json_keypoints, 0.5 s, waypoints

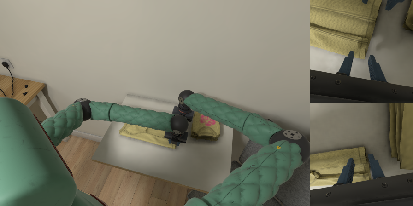R 755 -99 45, -15 10 -98, 10 -99 -11, 34. L 638 -107 47, 13 13 -98, 10 -99 -11, 34. Base. Camera 47 -284 1017, 62 29 -73, 38 -92 -4
{"right": {"points": [773.7, -110.6, 163.5, 752.8, -71.9, 48.6, 758.1, -125.5, 42.4]}, "left": {"points": [623.4, -121.7, 165.0, 641.3, -133.6, 43.8, 635.6, -79.8, 50.0]}, "base": [0.0, 0.0, 0.000]}

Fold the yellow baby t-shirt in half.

{"right": {"points": [771.6, -102.5, 135.3, 751.3, -67.8, 18.9, 757.1, -122.2, 14.6]}, "left": {"points": [624.4, -114.1, 135.0, 643.3, -131.0, 14.6, 638.0, -76.9, 18.5]}, "base": [0.0, 0.2, 0.000]}
